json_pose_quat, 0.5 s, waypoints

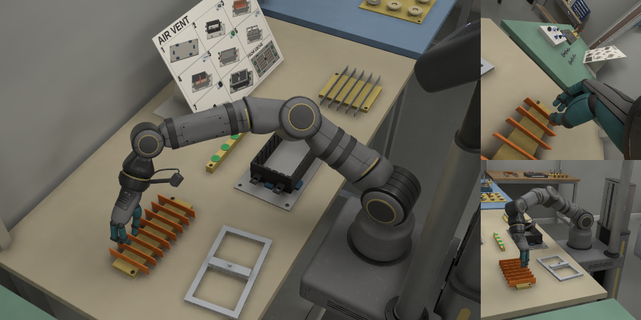R 507 341 952, 1 1 -100, 5 100 1, 12, tips 13 27 105, 20 52 106, 5 51 106. Base. Camera -81 847 1922, 37 -60 -71, -86 -51 -2
{"arm": {"position": [0.507, 0.341, 0.952], "rotation": [0.003, 0.027, 1.000, 0.004], "gripper": 0.012, "thumb": [0.013, 0.027, 0.105], "index": [0.020, 0.052, 0.106], "middle": [0.005, 0.051, 0.106]}, "base": [0.000, 0.000, 0.000]}

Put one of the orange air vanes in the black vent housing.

{"arm": {"position": [0.510, 0.364, 0.911], "rotation": [0.000, -0.001, 1.000, -0.003]}}
